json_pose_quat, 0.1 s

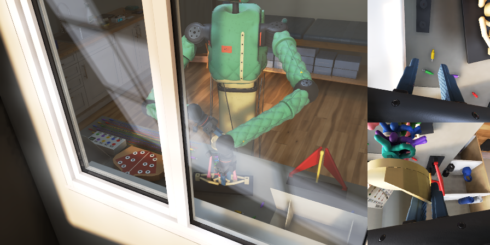R 683 -5 1061, 3 74 -67, -99 -6 -11, 10. L 939 37 993, -1 0 -100, -90 44 1, 34. Base. Camera 2169 186 2097, -82 -22 -53, -22 97 -7
{"right": {"position": [0.683, -0.005, 1.061], "rotation": [0.314, -0.679, 0.611, 0.260], "gripper": 0.010}, "left": {"position": [0.939, 0.037, 0.993], "rotation": [0.003, 0.528, -0.849, -0.002], "gripper": 0.034}, "base": [0.000, 0.000, 0.000]}

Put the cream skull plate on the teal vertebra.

{"right": {"position": [0.684, -0.006, 1.058], "rotation": [0.313, -0.680, 0.611, 0.257], "gripper": 0.000}, "left": {"position": [0.939, 0.038, 0.993]}}
